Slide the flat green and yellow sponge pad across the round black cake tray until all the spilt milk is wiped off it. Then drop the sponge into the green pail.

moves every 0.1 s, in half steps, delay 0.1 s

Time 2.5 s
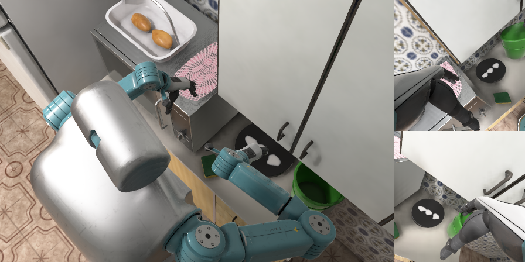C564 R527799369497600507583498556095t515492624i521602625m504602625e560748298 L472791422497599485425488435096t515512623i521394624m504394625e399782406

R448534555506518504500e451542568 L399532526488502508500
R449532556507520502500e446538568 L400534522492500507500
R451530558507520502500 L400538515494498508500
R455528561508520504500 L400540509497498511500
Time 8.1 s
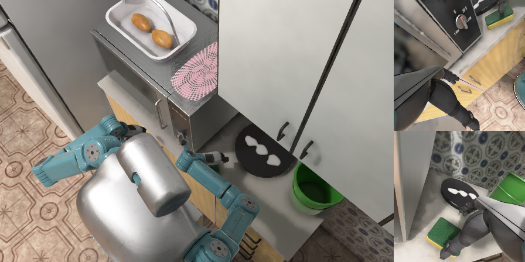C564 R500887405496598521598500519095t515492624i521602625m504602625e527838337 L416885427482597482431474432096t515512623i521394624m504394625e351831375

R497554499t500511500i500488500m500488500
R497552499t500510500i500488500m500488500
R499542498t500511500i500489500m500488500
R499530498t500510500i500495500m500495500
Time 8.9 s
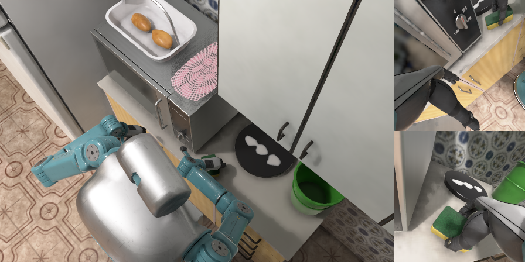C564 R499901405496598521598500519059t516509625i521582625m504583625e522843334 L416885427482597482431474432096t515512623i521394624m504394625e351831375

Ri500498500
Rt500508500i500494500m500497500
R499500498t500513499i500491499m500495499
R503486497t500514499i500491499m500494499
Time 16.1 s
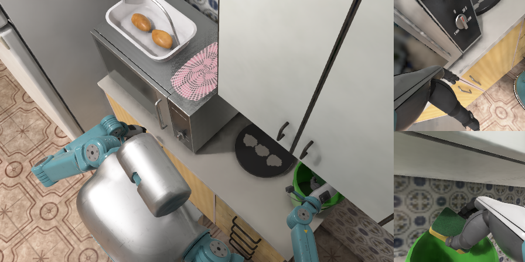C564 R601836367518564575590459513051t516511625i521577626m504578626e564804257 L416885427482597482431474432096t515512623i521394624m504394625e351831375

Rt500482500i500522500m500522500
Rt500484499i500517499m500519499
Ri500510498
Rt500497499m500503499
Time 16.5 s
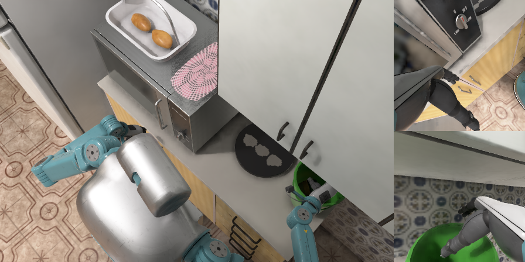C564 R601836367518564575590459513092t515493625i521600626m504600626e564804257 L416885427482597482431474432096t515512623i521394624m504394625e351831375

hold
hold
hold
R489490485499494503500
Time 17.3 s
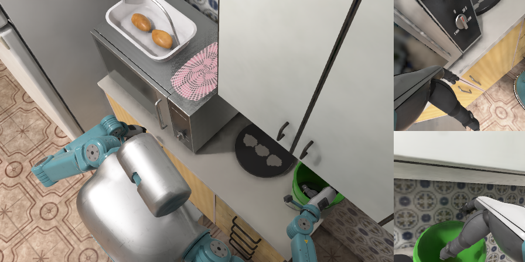C564 R593832358508565575590464522095t515492624i521602625m504602625e561798248 L416885427482597482431474432096t515512623i521394624m504394625e351831375

R428486427494476514500
R441490441494480513500
R459494458497486509500
R481498479
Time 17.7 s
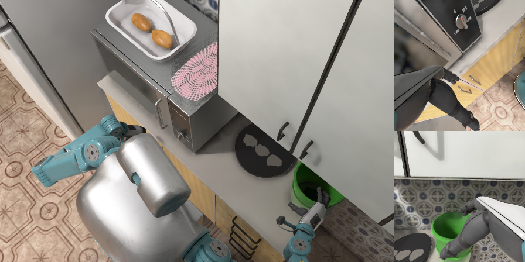C564 R579829344491568573589473537095t515492624i521602625m504602625e549781234 L416885427482597482431474432096t515512623i521394624m504394625e351831375

R494500494499498503500
hold
hold
hold
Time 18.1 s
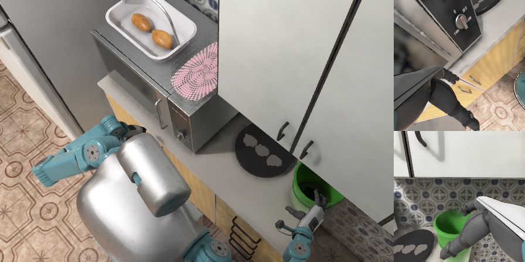C564 R577829343488568572589475538095t515492624i521602625m504602625e547778232 L416885427482597482431474432096t515512623i521394624m504394625e351831375

hold
hold
R500500500
hold
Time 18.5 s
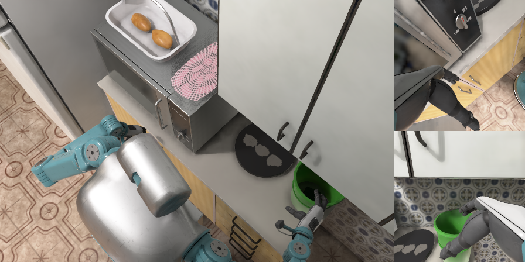C564 R577829343488568572589475539095t515492624i521602625m504602625e547778232 L416885427482597482431474432096t515512623i521394624m504394625e351831375

hold
hold
hold
hold
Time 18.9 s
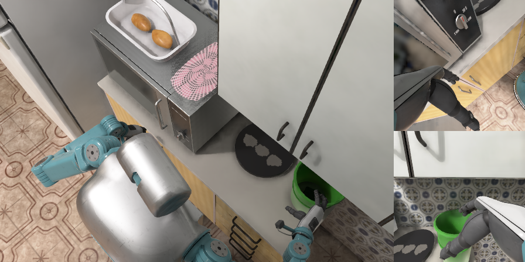C564 R577829343488568572589475539095t515492624i521602625m504602625e547778232 L416885427482597482431474432096t515512623i521394624m504394625e351831375

hold
hold
hold
hold
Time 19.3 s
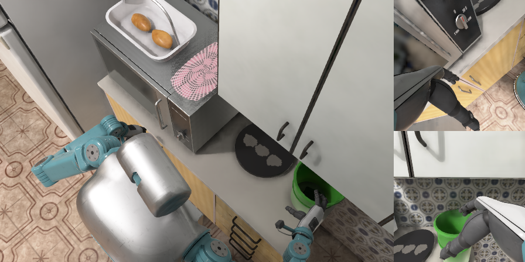C564 R577829343488568572589475539095t515492624i521602625m504602625e547778232 L416885427482597482431474432096t515512623i521394624m504394625e351831375

done
